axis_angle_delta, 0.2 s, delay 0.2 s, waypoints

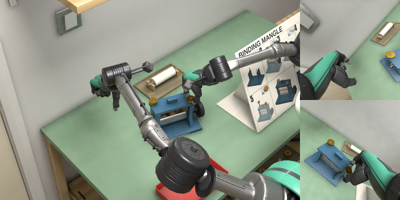R 563 39 954, 0 -1 -100, 98 -18 0, 12, tips 16 28 124, 15 64 126, 6 44 63, -10 42 57, -22 41 51. L 684 276 1012, 0 0 -100, -96 29 0, 32, tips 15 -15 124, 15 -79 125, 6 -44 74, -10 -40 66, -22 -39 60. Base. Camera -108 850 1967, 52 -49 -70, -68 -74 1

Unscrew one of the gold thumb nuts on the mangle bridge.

right position: 0.0 0.1 0.1; rotation: 0.01 0.01 1.00 29.3; gripper: 0.0; thumb: 0.0 1.1 -0.3; index: 0.2 -1.1 -0.3; middle: 0.0 0.0 0.0; ring: 0.0 -0.1 0.0; little: 0.0 0.0 0.0
left position: 0.0 0.0 0.0; gripper: 3.3; thumb: 0.0 0.0 0.0; index: 0.0 0.1 0.0; middle: 0.0 0.0 0.0; ring: 0.0 0.0 -0.1; little: 0.0 0.0 0.0
base: 0.0 0.0 0.0
